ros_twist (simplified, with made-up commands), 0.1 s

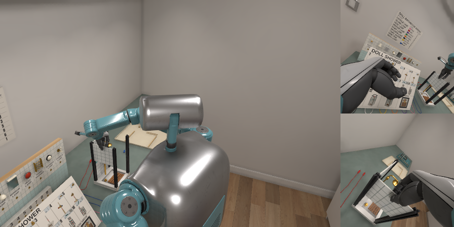R 589 -158 295, 3 -4 -100, 30 -95 4, 0, tips 15 40 125, 22 54 125, 4 54 125. L 268 315 281, 36 -89 -26, -93 -38 0, 31, tips 15 -23 125, 21 -70 125, 4 -70 125. Base. Camera -349 601 1125, 49 -74 -46, -82 -57 6

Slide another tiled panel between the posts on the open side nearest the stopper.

right_twist: {linear: {x: 0.000, y: 0.002, z: -0.077}, angular: {x: 0.00, y: 0.00, z: 0.00}}
right_gripper: {position: 0.000}
right_thumb: {thumb_x: 0.000, thumb_y: 0.000, thumb_z: 0.000}
right_index: {index_x: 0.000, index_y: 0.000, index_z: 0.000}
right_middle: {middle_x: 0.000, middle_y: 0.000, middle_z: 0.000}
left_twist: {linear: {x: 0.000, y: 0.000, z: 0.000}, angular: {x: 0.00, y: 0.00, z: 0.00}}
left_gripper: {position: 0.031}
left_thumb: {thumb_x: 0.000, thumb_y: 0.000, thumb_z: 0.000}
left_index: {index_x: 0.000, index_y: 0.000, index_z: 0.000}
left_middle: {middle_x: 0.000, middle_y: 0.000, middle_z: 0.000}
cmd_vel: {linear: {x: 0.000, y: 0.000}, angular: {z: 0.00}}
